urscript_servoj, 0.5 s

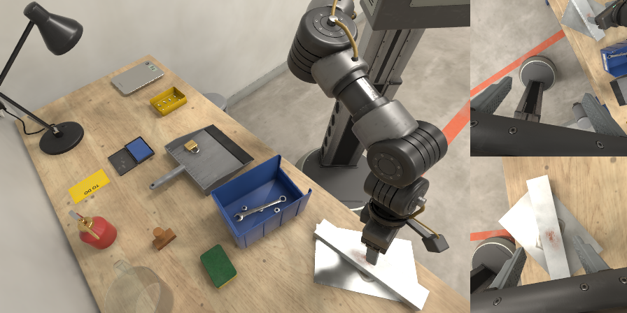R joints 83 23 -101 61 -60 4 -102, 675 -219 134, 17 20 -97, 78 -63 1, 74. L joints 149 -11 -126 88 -38 59 -161, 454 -52 508, 0 0 -100, 0 -100 0, 110. Torso joints 931. Camera 868 -487 735, -58 -10 -81, -7 99 -8
servoj([1.4561, 0.4095, -1.7676, 1.0602, -1.0499, 0.0746, -1.7853]) # right
rq_move(84) # right
servoj([2.6043, -0.1978, -2.1980, 1.5272, -0.6673, 1.0374, -2.8174]) # left
rq_move(0) # left
set_torso([0.931])

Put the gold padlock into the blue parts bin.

servoj([1.5142, 0.7718, -1.7276, 1.5018, -1.1308, 0.0107, -1.7191]) # right
rq_move(105) # right
servoj([2.5937, -0.1924, -2.1958, 1.5447, -0.6653, 1.0144, -2.8110]) # left
set_torso([0.939])
